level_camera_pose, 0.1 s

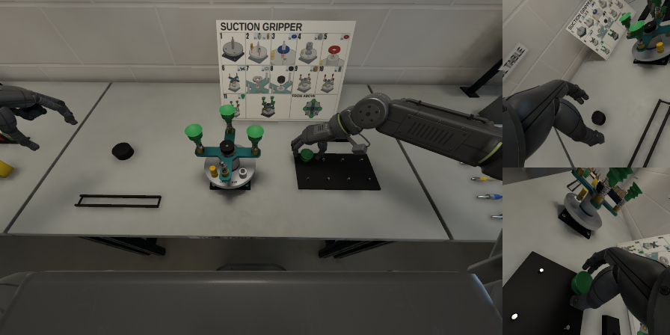R 169 450 336, 1 100 0, -97 1 26, 50, tips 13 8 105, 20 70 105, 5 70 105, -9 34 56, -18 33 50. L -398 271 259, 0 100 0, -42 0 -91, 64, tips 12 -1 105, 20 -78 105, 5 -78 105, -9 -34 56, -18 -33 50. Base. Head 0 57. Camera 493, 0 84 54, 100 0 0
R542612334501600500403501526050t500500500i500500500m500500500r500500500l500500500 L400568315500600500458500409064t500500500i500500500m500500500r500500500l500500500 B500500500 E500500

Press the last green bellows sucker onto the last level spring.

R542614334501600500403501526050 L400568315500600500458500409065
